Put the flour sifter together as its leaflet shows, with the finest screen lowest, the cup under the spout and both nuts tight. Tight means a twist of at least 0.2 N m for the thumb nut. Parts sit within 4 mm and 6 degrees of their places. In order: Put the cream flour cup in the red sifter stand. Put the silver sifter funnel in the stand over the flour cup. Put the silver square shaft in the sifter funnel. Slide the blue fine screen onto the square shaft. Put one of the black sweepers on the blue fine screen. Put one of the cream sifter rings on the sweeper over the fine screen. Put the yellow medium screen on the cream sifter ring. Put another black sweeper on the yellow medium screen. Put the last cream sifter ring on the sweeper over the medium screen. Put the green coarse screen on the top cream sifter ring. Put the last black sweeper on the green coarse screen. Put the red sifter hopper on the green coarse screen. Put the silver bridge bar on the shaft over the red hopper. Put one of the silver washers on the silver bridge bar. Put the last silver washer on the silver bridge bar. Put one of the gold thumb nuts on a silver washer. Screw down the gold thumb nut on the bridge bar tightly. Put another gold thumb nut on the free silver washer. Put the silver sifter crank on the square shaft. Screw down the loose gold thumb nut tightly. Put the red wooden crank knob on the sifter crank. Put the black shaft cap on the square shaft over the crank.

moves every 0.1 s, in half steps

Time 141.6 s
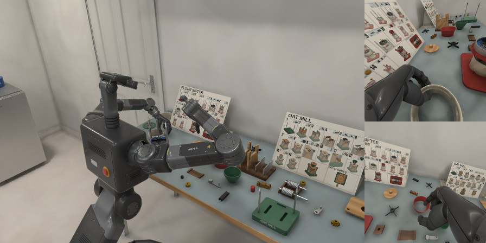C527 R515685577484594529587499550018t515524624i515570626m506543574r490540566l479539559e535652479 L456744676495588454401500510013t515469625i524442626m506439626r490460566l478461560e377679657

Lt500495500i500506500
Li500506500m500505500
Lt500496500m500506500
Lt500501500i499502499
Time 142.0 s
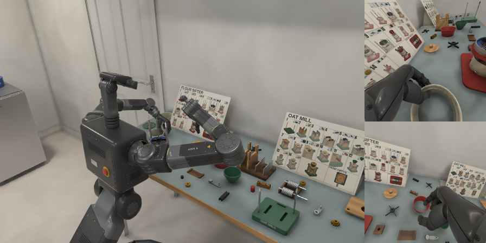C527 R515685577484594529587499550018t515524624i515570626m506543574r490540566l479539559e535652479 L456744676495588454401500510005t516466625i525446626m506445626r490460566l478461560e377679657

Lt500494498i498505498m500501499
Lt501488496i498507497m500502497r500500497l501500498
Lt501481493i498510496m500504496
Lt502482494m500505497r500500497l501499497
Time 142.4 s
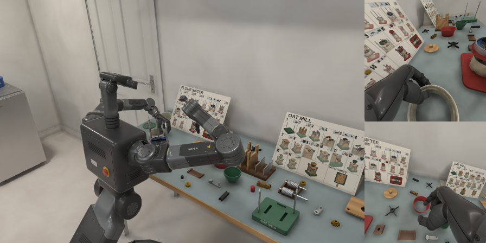C527 R515685577484594529587499550018t515524624i515570626m506543574r490540566l479539559e535652479 L456744676495588454401500510001t515463624i524447626m506448624r490460564l479461558e377679657

Lt502484495i497511496r500500497l501500497
L498496498t502489497i497508497m499503499r500500497
L498494498t502491497r500500497l500500498
L498488498r500500497l500500498
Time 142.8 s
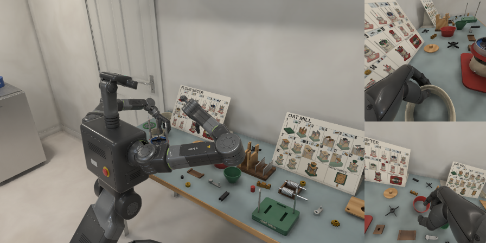C527 R515685577484594529587499550018t515524624i515570626m506543574r490540566l479539559e535652479 L456743676495588454401500510000t514463624i524447626m506448624r490460561l479461555e376679657

L498482498t503490497m500504498l500500498
L498476500r500499497l500499498
L498470500
L500468498
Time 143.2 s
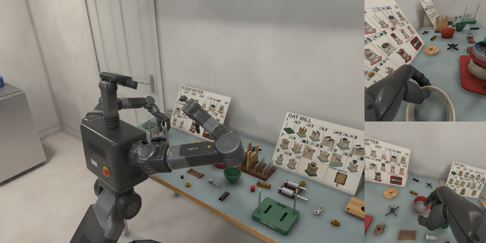C527 R515685577484594529587499550018t515524624i515570626m506543574r490540566l479539559e535652479 L455739676495589454401500510000t514463624i524448626m506448624r490459558l479460553e375677657

L500466498r500499499l500499499
L498468498
L498472498
L500478498t504488496r499499499l500499499
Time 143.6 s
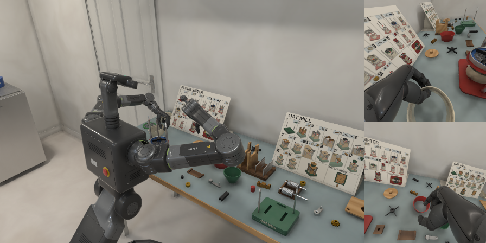C527 R515685577484594529587499550018t515524624i515570626m506543574r490540566l479539559e535652479 L455733676495588454401500510000t514464624i524448626m506448624r490458557l478459552e374675658

L500484498
L498490498
hold
hold
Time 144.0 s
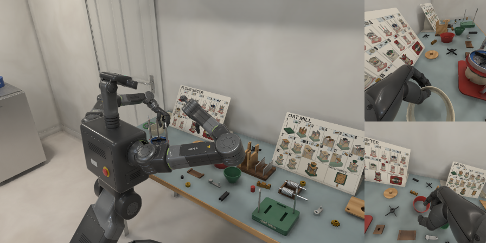C527 R515685577484594529587499550018t515524624i515570626m506543574r490540566l479539559e535652479 L456731676495589454401500510000t514463624i524448626m506448624r490458556l478458551e374674658

L500496500
hold
hold
L501490494502500500500
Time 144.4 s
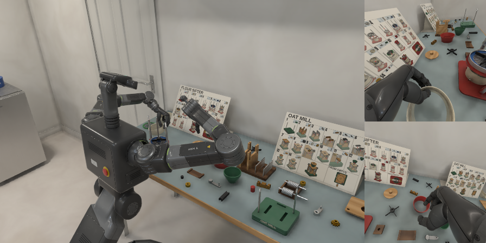C527 R515685577484594529587499550018t515524624i515570626m506543574r490540566l479539559e535652479 L456731676495589454401500510000t514463624i524448626m506448624r490458556l478458551e374674658

L501478492502500502500t505489496
L502464490501498504500
L504454490501498506500
L506444487501498508500e502466500
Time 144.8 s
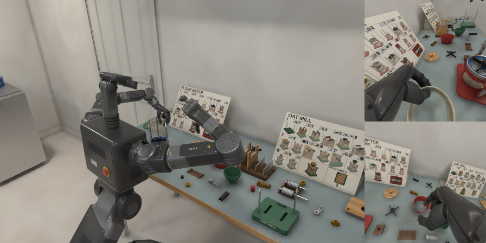C527 R515685577484594529587499550018t515524624i515570626m506543574r490540566l479539559e535652479 L456724674493589455400496509000t515464624i524448626m506448624r490458556l478458551e373671658

L508436485501498508500
L506432485501496508500
L506432487500496510500
L506432485500498510500
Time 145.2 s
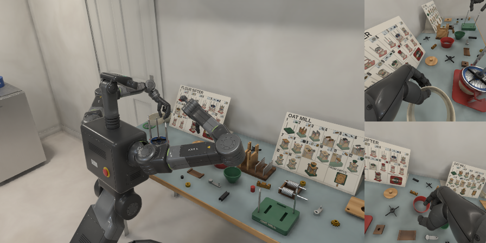C527 R515685577484594529587499550018t515524624i515570626m506543574r490540566l479539559e535653479 L458710671488588454401490507000t515464624i524448626m506448624r490458556l478458551e373664657

L506434485500498510500e513462496
L506434485501498508500t505488496
L506434485501498508500
L506432485501498508500t506487496m500504498
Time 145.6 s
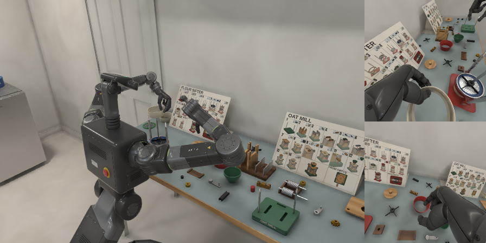C527 R515685577484594529587499550018t515524624i515570626m506543574r490540566l479539559e536653479 L459697669483587455401484505000t515464624i524448626m506448624r490458556l478458551e376657657

L505436483501496508500
L504442472501496506500
L504450462501494504500t505486495i498508497m499504497e495468493
L506456452501494504500
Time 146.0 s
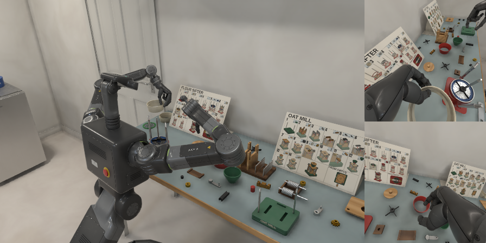C527 R515685577484594529587499550018t515524624i515570626m506543574r490540566l479539559e535653479 L460686663481587454402479501000t515463624i524448626m506449623r490458556l478458551e377651655

L505460446500492502500
L505464444500492500500m500504498
L505462444500492498500
L505464444500494500500
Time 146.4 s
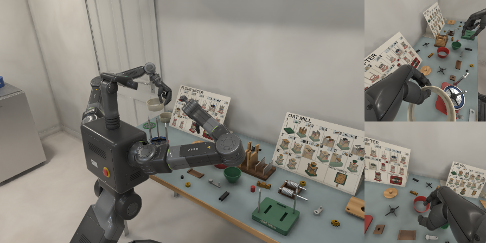C527 R515685577484594529587500550018t515524624i515570626m506543574r490540566l479539559e535653479 L462678651484587454402479496000t515463624i525448626m506448623r490458556l478458551e373646654

L505468444500494500500
L505480440e491482494
L504490438498498500500
L502496434
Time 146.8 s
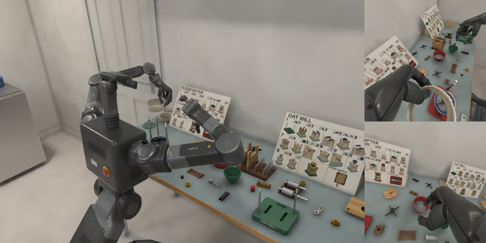C527 R515685577484594529587499550018t515524624i515570626m506543574r490540566l479539559e535652479 L464675639485587453402479493000t515463624i525448626m506448623r490458556l478458551e371643653

L502500434
L502498434
L502500436e497486493
L501508443
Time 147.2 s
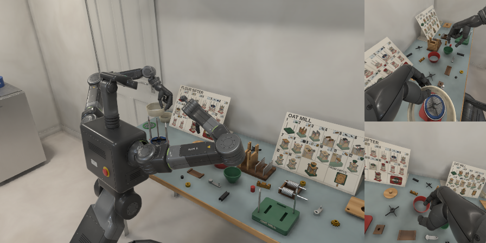C527 R515685577484594529587500550018t515524624i515570626m506543574r490540566l479539559e535652479 L465676625485587453402479493000t515463624i525448626m506449623r490458556l478458551e371641652

L499516455
L500524474
L500530490
L498524500
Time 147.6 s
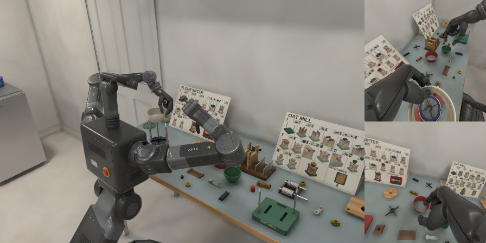C527 R515685577484594529587499550018t515524624i515570626m506543574r490540566l479539559e535652479 L465681621485587453402479493000t515463624i525448626m506448623r490458556l478458551e371642652

L498516502
hold
hold
L498498498t506486495i497509496
hold
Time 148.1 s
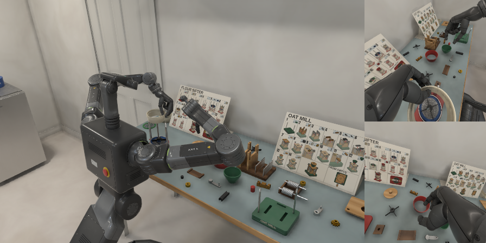C527 R515685577484594529587499550018t515524624i515570626m506543574r490540566l479539559e535652479 L465683621485587453402479493000t515463624i525448626m506449623r490458556l478458551e371643653

hold
hold
hold
L496498499
hold
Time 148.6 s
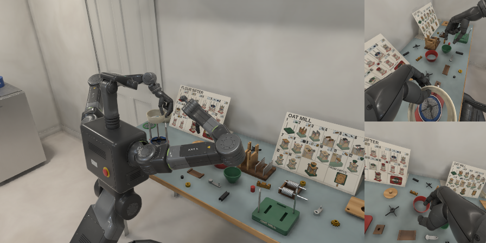C527 R515685577484594529587499550018t515524624i515570626m506543574r490540566l479539559e535652479 L465683621485587453402479493000t516463624i524448626m506449623r490458556l478458551e371643653

Lt505485495i497510496
hold
Lt505484494m499505498
Li497511496
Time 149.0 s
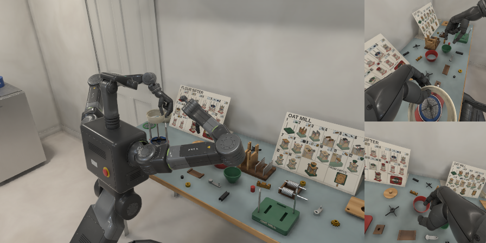C527 R515685577484594529587499550018t515524624i515570626m506543574r490540566l479539559e535652479 L465683621485587453402479493000t516463624i524447626m506449623r490458556l478458551e371643653

L500502500
L500506502498500498500
L499514506496500497500
L499522508494500497500
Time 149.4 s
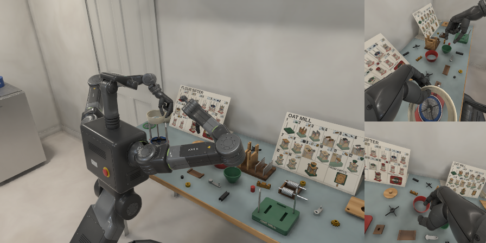C527 R515685577484594529587499550018t515524624i515570626m506543574r490540566l479539559e535652479 L465685622486586452402480494000t516463624i524448626m506449623r490458556l478458551e370644653

L499530506494498497500
L498536502e493514505
L498540500
L498540498
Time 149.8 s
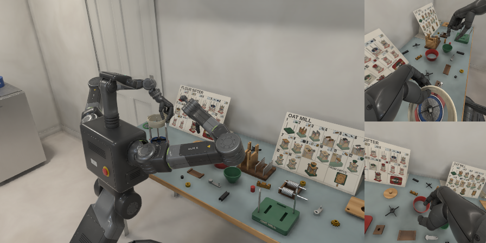C527 R515685577484594529587499550018t515524624i515570626m506543574r490540566l479539559e535652479 L465692622487585449402481493000t516463624i524448626m506449623r490458556l478458551e369648654

L498542498
L500540500
L500540500e502512502
L500540498
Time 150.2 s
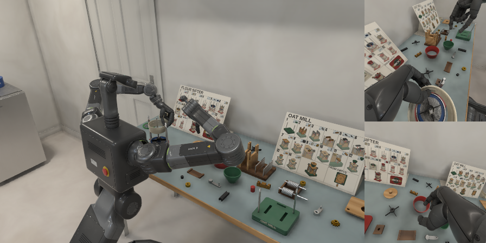C527 R515685577484594529587499550018t515524624i515570626m506543574r490540566l479539559e535652479 L465701622487585449402481493000t516463624i524448626m506449623r490458556l478458551e370651655

L498538498
L498536498
L498536500
L498528500
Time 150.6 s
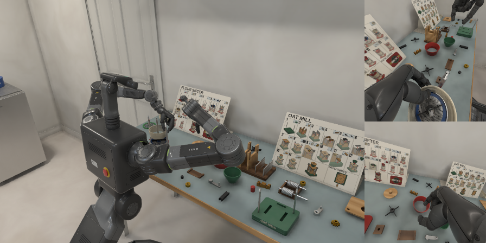C527 R515685577484594529587499550018t515524624i515570626m506543574r490540566l479539559e535653479 L465710622487585449402481493000t516463624i524448626m505449623r490458556l478458551e370655656

L498520498
L498512498
L498506500
hold
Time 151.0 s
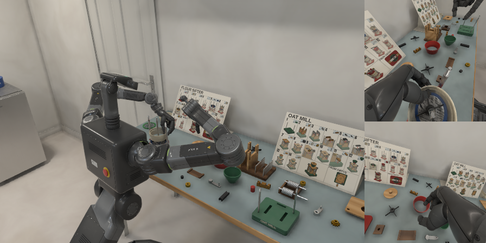C527 R515685577484594529587499550018t515524624i515570626m506543574r490540566l479539559e535653479 L465713622487585449402481493000t516463624i524448626m505449623r490458556l478458551e370656656

hold
hold
L498500498500500498500
L498502498e498498500
L496504497499500496500
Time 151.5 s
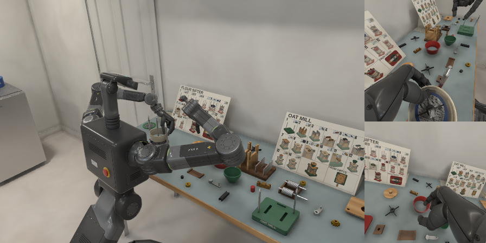C527 R515685577484594529587500550018t515524624i515570626m506543574r490540566l479539559e535652479 L465714622488585449402482493000t516463624i524448626m505449623r490458556l478458551e370656656

L496506497499500496500
L496510499499500496500
L498510500
L498512500t504485494m500503498
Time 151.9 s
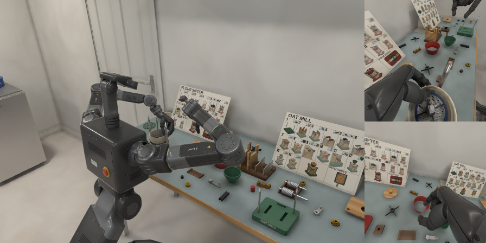C527 R515685577484594529587499550018t515524624i515570626m506543574r490540566l479539559e535652479 L465716622490585449401485494000t516463624i524448626m505449623r490458556l478458551e369658656

L498512498
L498508500
L498506500
hold
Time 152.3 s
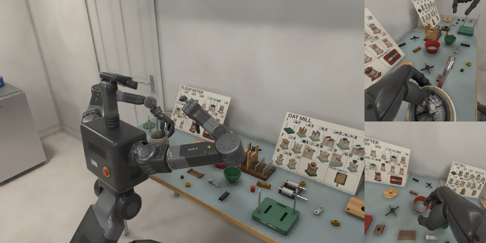C527 R515685577484594529587499550018t515524624i515570626m506543574r490540566l479539559e535652479 L465718622490585449401485494000t515463624i524448626m506449623r490458556l478458551e369659656

L498502498
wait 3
Lt502492498i498506498m500502499
Lt500501500i500501500m500501500
Li500499500m500499500
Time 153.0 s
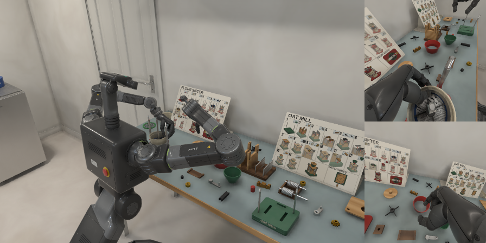C527 R515685577484594529587499550018t515524624i515570626m506543574r490540566l479539559e535652479 L465719622490585449401485494002t515465624i524447626m506448624r490458556l478458551e369659657

Lt500501500i500498500m500498500
Lt500501500i500497500m500497500
Lt501502500i500497500m500497500
Lt501509500i500487500m500490501r500500503l501502502
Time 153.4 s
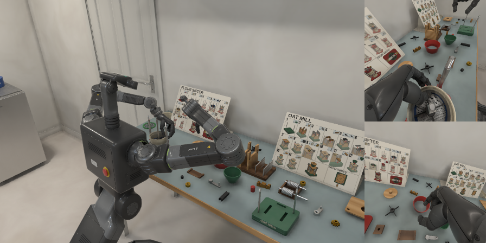C527 R515685577484594529587499550018t515524624i515570626m506543574r490540566l479539559e535652479 L465719622490585449401485494007t515466624i524444626m506445623r490458556l478458551e369659657

Lt500509500i500487499m500488501r500501504l500501503
Lt500506500i499490499r501503504l501502506
Lm500494501r500501505l500501504
hold
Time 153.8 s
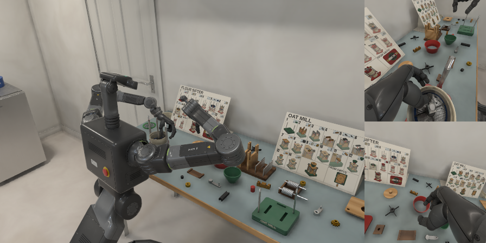C527 R515685577484594529587499550018t515524624i515570626m506543574r490540566l479539559e535652479 L465719622490585449401485494026t515474624i523432625m506433625r490460562l478460556e369659657

Lr500500504l500500502
Lr500500502
Lr500500502l500500502
Lr500500502
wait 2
L498488500l501501501
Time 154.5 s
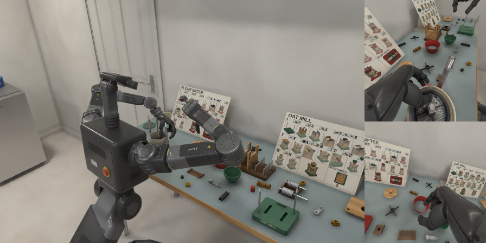C527 R515685577484594529587499550018t515524624i515570626m506543574r490540566l479539559e535652479 L465719622490585449401485494026t515474624i523432625m506433625r490460566l478460559e369659657

L498476500
L500460502e496480497
L501450506
L502456529
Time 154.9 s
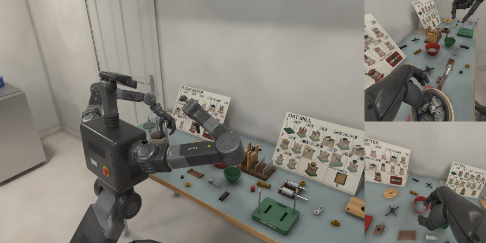C527 R515685577484594529587499550018t515524624i515570626m506543574r490540566l479539559e535651479 L465711623491585449401485493026t515474624i523432625m506433625r490460566l479461560e368656656

L502472553
L503478571
L502484575
L500486577
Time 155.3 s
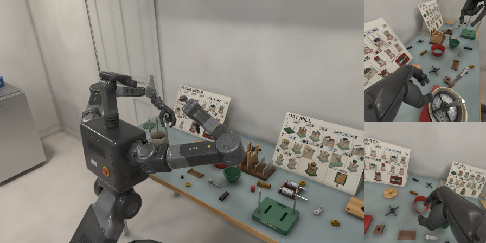C527 R515685577484594529587499550018t515524624i515570626m506543574r490540566l479539559e535652479 L465707636490585448401485493026t515474624i523432625m506433625r490460566l479461560e368657656

L493488572500502498500
L476498565503502496500e482506499
L456508560503500492500
L445512556503498492500
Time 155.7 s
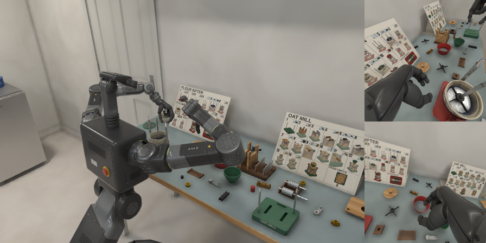C527 R515685577484594529587500550018t515524624i515570626m506543574r490540566l479539559e535652479 L461707651492586450401488494026t515474624i523432625m506433625r490460566l479461560e365659656

L443514556503500492500
L445512554504500490500
L445514554503500492500e459512491
L443512554503500492500
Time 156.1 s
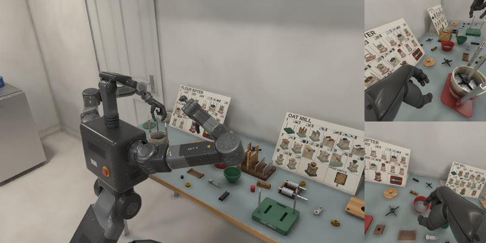C527 R515685577484594529587499550018t515524624i515570626m506543574r490540566l479539559e535652479 L449710662498587451400494493026t515474624i523432625m506433625r490460566l479461560e355663654

L445512554503500492500
L444514550503500492500
L444520546503500494500
L441526537
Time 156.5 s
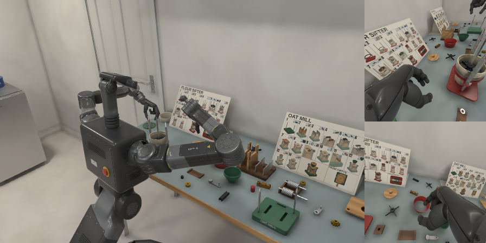C527 R515685577484594529587499550018t515524624i515570626m506543574r490540566l479539559e535652479 L437714673503588453400499493026t515474624i523432625m506433625r490460566l479461560e349667652

L441534529
L437538525
L435540524e475506490
L435538524
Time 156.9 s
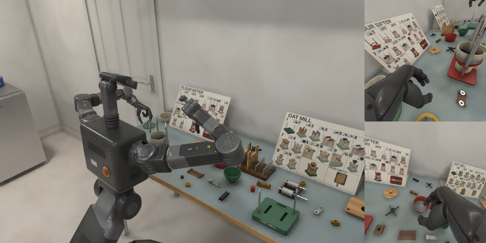C527 R515685577484594529587499550018t515524624i515570626m506543574r490540566l479539559e535652479 L424722679503588453400500493026t515474624i523432625m506433625r490460566l479461560e343669650

L437538525
L439538525
L442536523
L450528518
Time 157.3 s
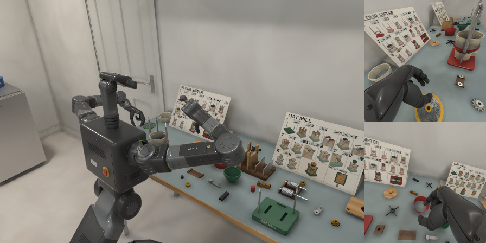C527 R515685577484594529587499550018t515524624i515570626m506543574r490540566l479539559e535652479 L411730684503588453400500493026t515474624i523432625m506433625r490460566l479461560e340671648

L463522516
L474514510
L485508506
L492502501
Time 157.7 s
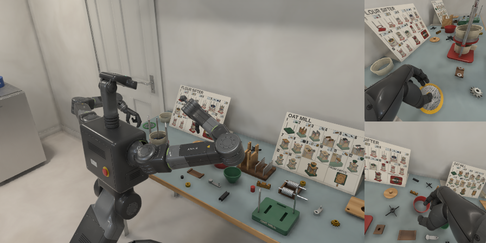C527 R515685577484594529587499550018t515524624i515570626m506543574r490540566l479539559e535652479 L405734687503588453400500493026t515474624i523432625m506433625r490460566l479461560e339672648

hold
L500498498
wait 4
L503496496
L505496497
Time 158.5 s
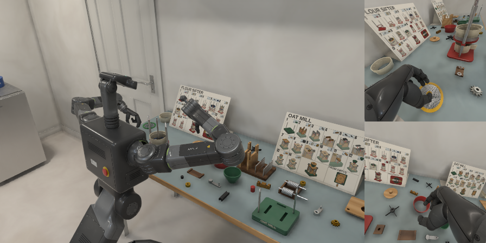C527 R515685577484594529587499550018t515524624i515570626m506543574r490540566l479539559e535652479 L404734687503588453400499493026t515474624i523432625m506433625r490460566l479461560e339673648

hold
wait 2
Lt499501501i500498501m500501500
Lt499509502i499489502m500507496
Lt499522502i496476502m499519478
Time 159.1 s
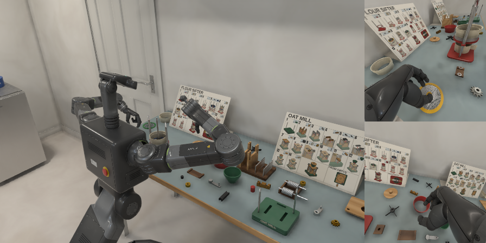C527 R515685577484594529587499550018t515524624i515570626m506543574r490540566l479539559e535652479 L405734687503589454400499493032t514478626i523426627m506437623r490460566l479461560e339673648

Lt500532499i496468499m500521462
Lt501530497i495473496m501513459
Li495485496m501505471
Lm500502489
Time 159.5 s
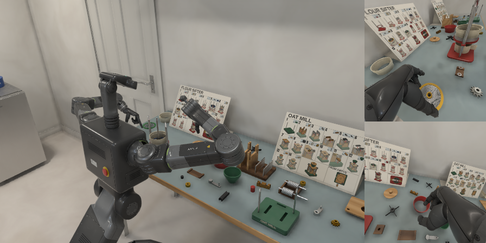C527 R515685577484594529587499550018t515524624i515570626m506543574r490540566l479539559e535652479 L405734687503589454400499493070t515511623i517396625m506455577r490460566l479461560e339673648

Lm500501495
hold
L500500498t500495501i500506501
L500502498t500489502i500511502
L500506498t500487501i500511501
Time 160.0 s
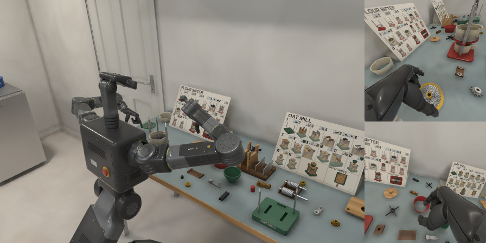C527 R515685577484594529587499550018t515524624i515570626m506543574r490540566l479539559e535652479 L405735687503589454400499493064t515507624i516401625m506456575r490460566l479461560e340673648

L501512496t500487500i500512500
L501518496t500490500i500512500
L498520498t500489500i500512500
L498520498t500487500i500513500
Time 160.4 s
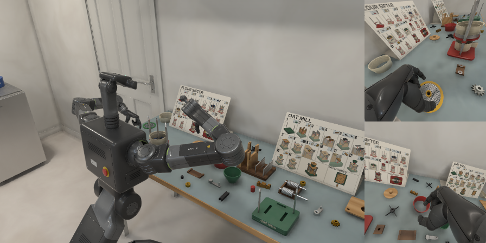C527 R515685577484594529587499550018t515524624i515570626m506543574r490540566l479539559e535652479 L405739687503588453400499493042t515493625i516416625m506456575r490460566l479461560e340674648

L498522498t500489500i500512500
L500524498t500490500i500505500
L500522498t500493500i500505500
L501518496500498498500t500500499i500504500m500500499r500500499
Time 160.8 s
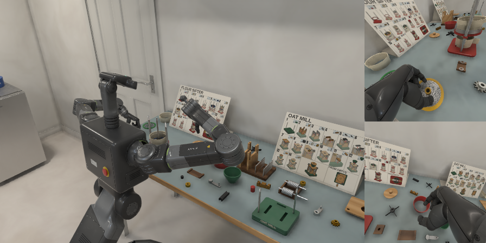C527 R515685577484594529587499550018t515524624i515570626m506543574r490540566l479539559e535652479 L405744687503588453400499493024t515480625i516425625m506456575r490460566l479461560e341675649

L499514496t500495499i500511499m500500497r500500498l500499498
L498510498t500499500i500501500m500501500r500500499l500499500
L500506498t500492499i500505499m500500499r500500499l500500499
L500502498t499500500i499496500m500500502r500500501l500500501
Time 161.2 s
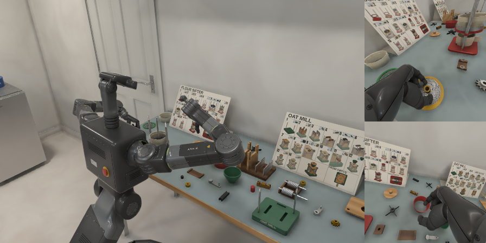C527 R515685577484594529587499550018t515524624i515570626m506543574r490540566l479539559e535652479 L404746686504588453400501492018t516477624i516431625m506457573r490460565l479460559e341676649

Lt499501500
L500500498t499503501l500500501
Lt499503501
Lt499503501
Lt499499500i500502500
Lt499496500i500504500
